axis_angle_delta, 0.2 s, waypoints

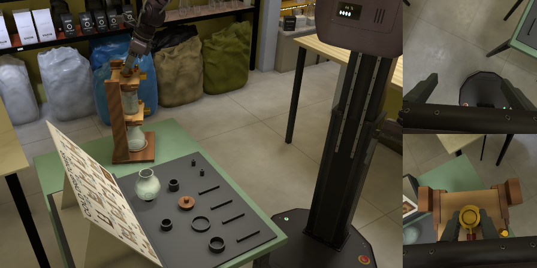R 388 -673 345, 35 -36 -86, -71 -71 0, 32. L 254 198 255, 34 -1 -94, 0 -100 1, 110. Base. Camera 1144 289 866, -64 -53 -56, -63 77 0

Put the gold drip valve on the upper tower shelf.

right position: 0.0 0.0 -0.3; gripper: 0.0
left position: 0.0 0.0 0.0; rotation: -0.76 -0.65 -0.09 0.1
base: 0.0 0.0 0.0
